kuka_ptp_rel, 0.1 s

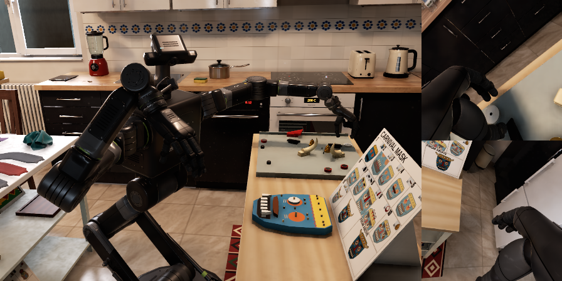R joints 89 67 -29 118 -96 114 -139, 380 -349 291, 0 0 -100, 100 0 0, 96, tips 15 -12 123, 21 106 124, 4 106 125, -13 107 122, -28 104 102. L joints 117 80 -116 61 95 -51 3, 490 676 75, 0 -1 -100, -93 -37 0, 43, tips 15 -18 125, 23 -76 126, 7 -75 126, -10 -41 66, -22 -39 60. Torso joints 221. Base. Camera 915 -985 651, -54 77 -34, 82 57 -3

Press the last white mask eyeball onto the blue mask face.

R: PTP_REL {A1 0.02, A2 0.05, A3 -0.08, A4 0.02, A5 0.02, A6 -0.07, A7 0.01}
L: PTP_REL {A1 -1.43, A2 -1.12, A3 -0.32, A4 -3.01, A5 1.41, A6 0.89, A7 0.14}
L: GRIP(42.7)
